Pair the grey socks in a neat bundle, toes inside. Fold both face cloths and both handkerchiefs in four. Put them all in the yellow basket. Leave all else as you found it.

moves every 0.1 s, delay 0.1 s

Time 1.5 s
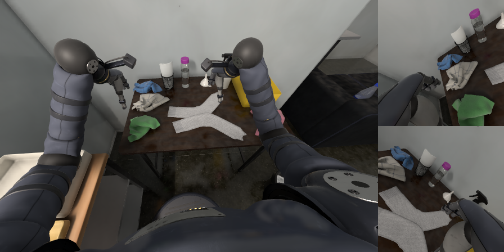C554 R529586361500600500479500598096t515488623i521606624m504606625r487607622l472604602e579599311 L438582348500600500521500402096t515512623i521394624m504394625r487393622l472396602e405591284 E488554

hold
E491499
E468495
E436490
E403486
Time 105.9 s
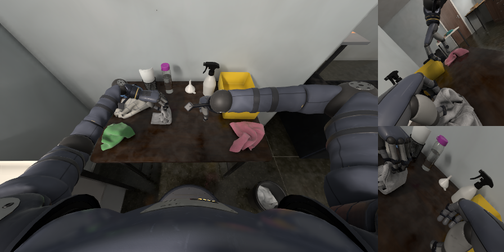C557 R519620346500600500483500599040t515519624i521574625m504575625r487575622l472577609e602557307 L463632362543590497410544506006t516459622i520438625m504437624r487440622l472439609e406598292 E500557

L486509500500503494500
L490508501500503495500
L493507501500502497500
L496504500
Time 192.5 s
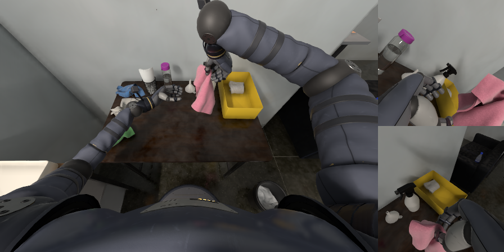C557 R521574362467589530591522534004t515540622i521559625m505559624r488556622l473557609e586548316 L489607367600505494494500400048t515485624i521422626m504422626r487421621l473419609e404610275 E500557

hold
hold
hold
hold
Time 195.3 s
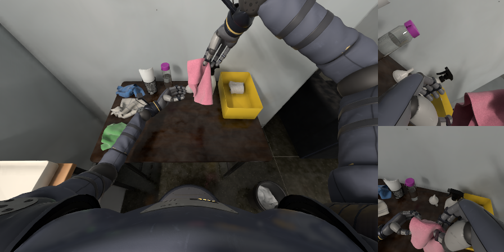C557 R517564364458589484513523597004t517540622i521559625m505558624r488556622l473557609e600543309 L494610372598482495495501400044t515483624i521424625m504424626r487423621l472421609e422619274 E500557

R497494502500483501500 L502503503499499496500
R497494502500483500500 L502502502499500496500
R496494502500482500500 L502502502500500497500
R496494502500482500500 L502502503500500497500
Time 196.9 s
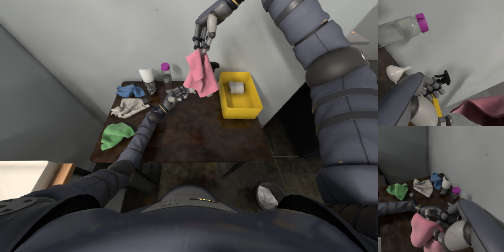C557 R513555365486589457431522569004t518540622i521559625m505558624r488556622l473557609e584542317 L497613376593462497497501400044t515483624i521424625m504424626r487423621l472421609e437621277 E500557

hold
hold
hold
hold
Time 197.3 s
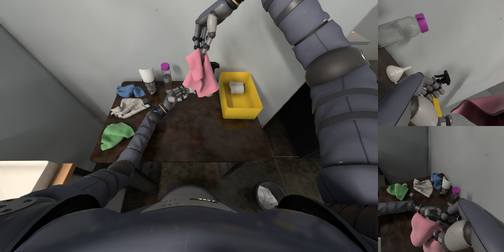C557 R513555365486589457431522569004t518540622i521559625m505558624r488556622l473557609e584542317 L497613376593462497497501400044t515483624i521424625m504424626r487423621l472421609e437621277 E500557

hold
hold
hold
hold
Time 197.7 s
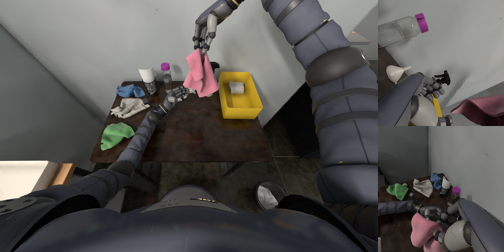C557 R513555365486589457431522569004t518540622i521559625m505558624r488556622l473557609e584542317 L497613376593463497497501400044t515483624i521424625m504424626r487423621l472421609e437621277 E500557

hold
hold
hold
hold
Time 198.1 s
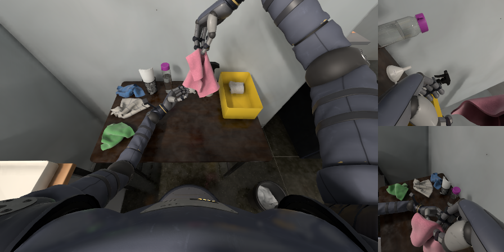C557 R513555365486589457431522569004t518540622i521559625m505558624r488556622l473557609e584542317 L497613376593463497497501400044t515483624i521424625m504424626r487423621l472421609e437621277 E500557

hold
hold
hold
hold
L504498500
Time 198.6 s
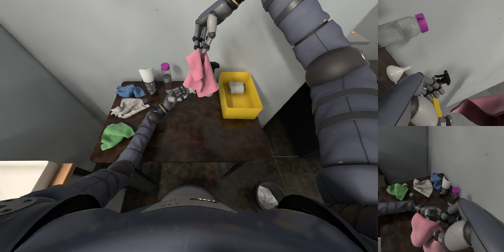C557 R513555365486589457431522569004t518540622i521559625m505558624r488556622l473557609e584542317 L497613376593463497497501400044t515483624i521424625m504424626r487423621l472421609e437621277 E500557

L509496500m500501500r500503500l500502500
L514494500499500499500t500495500i500503500m500502500
L518492499t500498500i500502500r500502500l500502500
L520491499500500499500t500495500i500503500
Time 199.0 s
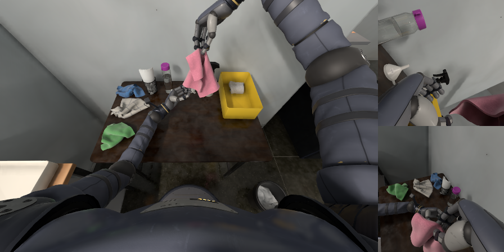C557 R513555365486589457431522569004t518540622i521559625m505558624r488556622l473557609e584542317 L501611376592462497496500400041t515481624i521425625m504425626r487425622l472423609e440621277 E500557

R500500499 L520491499500500499500t500498500i500503500m500504500r500503500l500504500e508498503
L520491500500500499500i500502500m500501500r500504500l500504500e508498503
L518492500500500499500t500493499i500504499m500503499
L515494500t500499500i500501500m500501500
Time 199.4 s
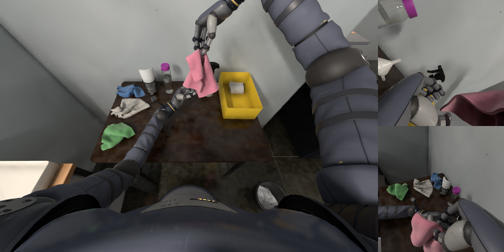C557 R513556365486589457431522569004t518540622i521559625m505558624r488556622l473557609e584542317 L510607376592460497496500400035t515478624i521428625m504427626r487428622l472426609e444621278 E500557

L511495499500500499500t500495499i500503499m500503499
Lt500501500i500500501m501500500
L501500500t500495499i500503500m500501500
Lt500500501i500499500
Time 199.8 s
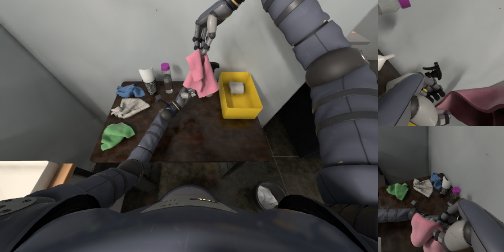C557 R513556365486589457431522569004t518540622i521559625m505558624r488556622l473557609e584542316 L514606376591459497496500400029t515474623i521430625m504430625r487429621l472427609e446620278 E500557

Lt500503501i500499500
hold
hold
Lt500499500r500504500l500504500
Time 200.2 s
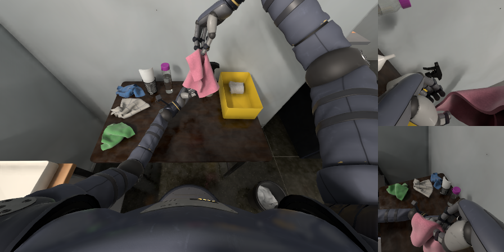C557 R513556365486589457431522569004t518540622i521559625m505558624r488556622l473557609e584542316 L514606376591459497496500400031t515476624i521429625m504430625r487429621l472427609e446620278 E500557

Lt500494499i500502500m500501500
Lt500498500m500502500r500502500l500502500
Lt500498500m500501500r500501500l500501500
Lt500494499i500504499m500502500
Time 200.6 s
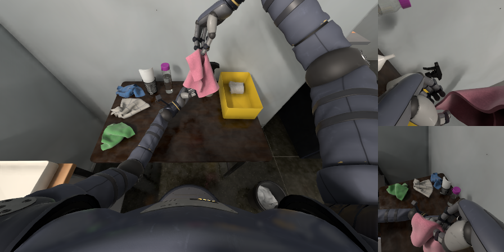C557 R513556365486589457431522569004t518540622i521559625m505558624r488556622l473557609e584542316 L514606376591459497496500400027t515473624i521431625m504431625r487433621l472430609e446620278 E500557

Lt500499500i500501500m501500500
Lt500495499i500503500m500502500
Lt500501500i500499500m500501500
Lt500496499i500502499r500504500l500504500
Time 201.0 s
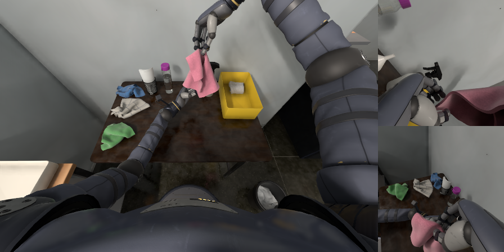C557 R513556365486589457431522569004t518540622i521559625m505558624r488556622l473557609e584542316 L514606376591459497496500400023t515470624i521433625m504432625r487433621l472431609e446620278 E500557

Lt500500501i500504500m500505500
Li500503501
Li500502501
Lt500498500m500501500
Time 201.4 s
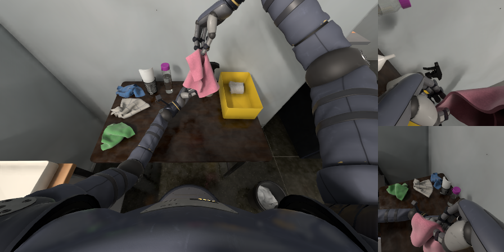C557 R513556365486589457431522569004t518540622i521559625m505558624r488556622l473557609e584542316 L514606376591459497496500400017t515469624i521436625m504436625r487437621l472434609e446620278 E500557

Lt499500500i500501500
Lt500499500i500501500r500504500l500505500
Lt500496499i500504499m500501500
Lt500498500i500503500m500502500r500502500l500502500
Lt500498500i500502500m500501500r500501500l501501500
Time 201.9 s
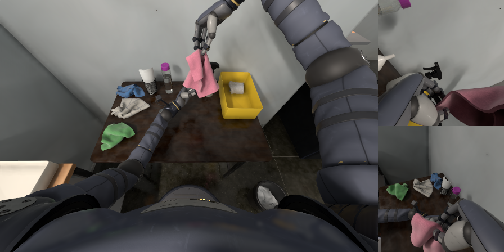C557 R513556365486589457431522569004t518540622i521559625m505558624r488556622l473557609e584542316 L514606376591459497496500400012t515466624i521440625m504438625r487440621l472439609e446620278 E500557

Lt500494498i500503499m500502499r500503500l500503500
Lt500499500i500501500m500501500
Lt500495499i500503499m500502500r500504500l500504500
Lt501492498i500505499m500502500
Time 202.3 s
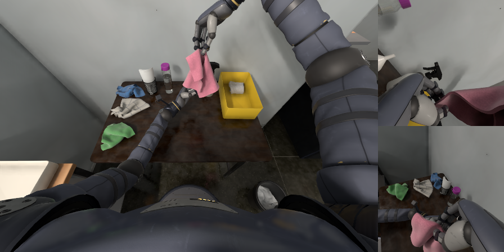C557 R513556365486589457431522569004t518540622i521559625m505558624r488556622l473557609e584542316 L514606376591459497496500400007t515463623i521442625m504440625r487443622l472442609e446620278 E500557

Lt500502500i500499500m500499500r500501500l501500500
Lt500498500i500502500m500501500r500501500l500501500
Lt501493498i500504499m500502499r500501500
Lt501490497i500506498m500503499
Lt501490496i499506498m500503499r500502500l500501500
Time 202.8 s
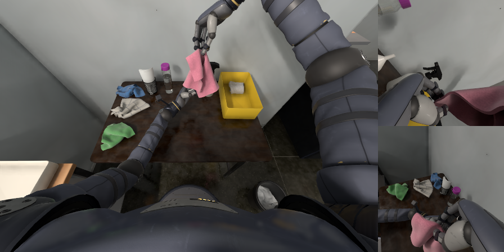C557 R513556365486589457431522569004t518540622i521559625m505558624r488556622l473557609e584542316 L514606376591459497496500400002t516460623i521443625m504442624r487445622l472444609e446620278 E500557

Ll500501500
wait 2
Li500507498
Lm500501500
hold
Ll500501500
Lt501490497
hold
Lm500501500
Li500508497r500501500
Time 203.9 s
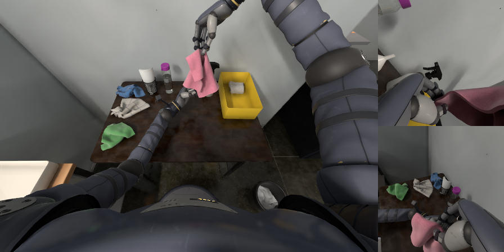C557 R513556365486589457431522569004t518540622i521559625m505558624r488556622l473557609e584542316 L514606376591459497496500400000t516459623i521443625m504444624r487448622l472446609e446620278 E500557

Lt501490496m500502499l500501500
R500500500 L500499500
R502501500 L497497500500501503500
R503502499 L495495499501501506500
R505502499 L492493498501502509500
R507503498 L489491498502503512500
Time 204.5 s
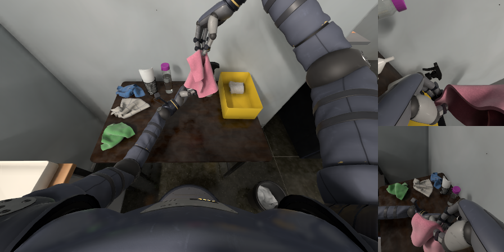C557 R513556365486589457431522569004t518540622i521559625m505558624r488556622l473557609e585543316 L513604376594465495495500400000t516459623i521443625m504445624r487448622l472446609e443620279 E500557

R508504498 L487489498502503514500
R508505498 L487488498502503515500
R508505498 L487488498503503515500
R508505498 L487487498503504515500e459475516
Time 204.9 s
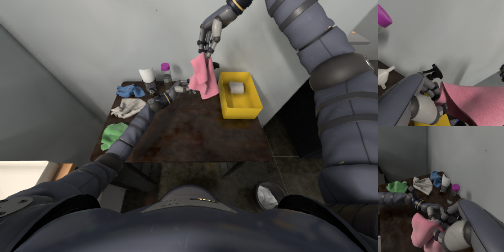C557 R518559364486589457431522569004t518540622i521559625m505558624r488556622l473557609e589545315 L507600375599489490490502401000t516459623i521443625m504445624r487448622l472446609e423614284 E500557

R508505498e508500496 L487487498502504515500
R509505498 L487488498502503516500
R509504498 L488488498503503516500
R509504497 L488488498503503515500
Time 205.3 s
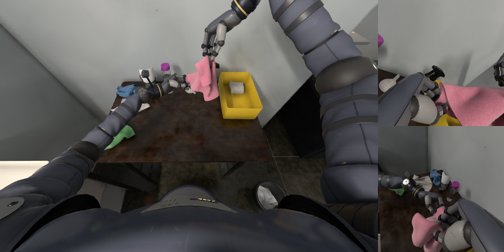C557 R521561363486589457431522569004t518540622i521559625m505558624r488556622l473557609e593546313 L501596374598513485484503401000t516459623i521443625m504445624r487448622l472446609e407600290 E500557

R509504498 L488487498502504515500
R508505498 L487487498502504516500
R508505498 L487488498503503516500
R509504498 L488488497502503515500
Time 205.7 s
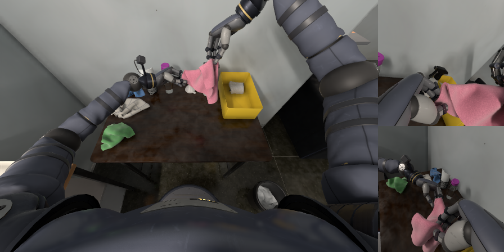C557 R525563362486589457431522569004t518540622i521559625m505558624r488556622l473557609e596548312 L495591373591536481479502402000t516459623i521443625m504445624r487448622l472446609e398587295 E500557

R508504498 L490488497502503514500
R507504498 L490489498502503513500
R506503498 L492492499502503511500
R504502499 L495494499501502508500
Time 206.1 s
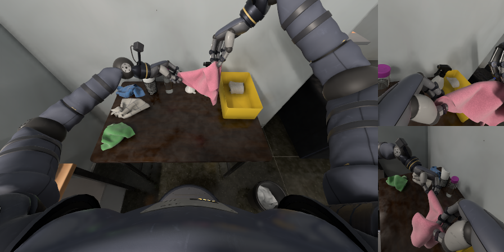C557 R528565362486589457431522569004t518540622i521559625m505558624r488556622l473557609e598549310 L491588372583552479475500403000t516459623i521444625m504445624r487448622l472446609e395579297 E500557

R503502500 L497496499501501505500
R501501500
hold
hold
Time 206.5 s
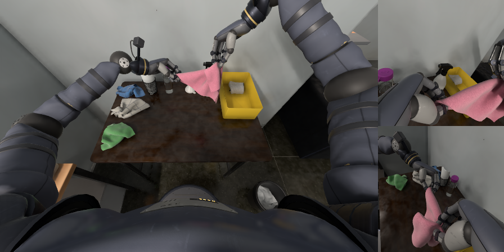C557 R529565362486589457431522569004t518540622i521559625m505558624r488556622l473557609e599549310 L490587372579558479474500403000t516459623i521444625m504445624r487448622l472446609e394575298 E500557

hold
hold
R501499499t498506498i500496499m500499500l500501500
R501497499t498500500i500499500m499501501r500503500l499504500
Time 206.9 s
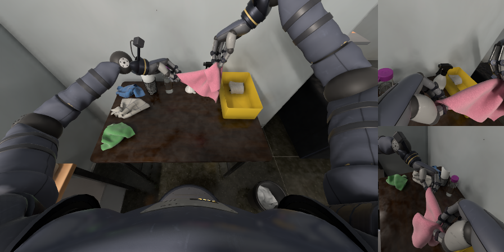C557 R529565362486589457431522569004t518540622i521559625m505558624r488556622l473557609e599549310 L490587372579558479474500404000t516459623i521444625m504445624r487448622l472446609e394575298 E500557

R502495499t497485502i500510501m499512501r500513500l500510500
R502494500t498478502i500517501m500515501r500518500l498519500
R501496500t499478501i500517500m500516500r500514500
Rt500488500i500509500m500509500r500510500l501511500
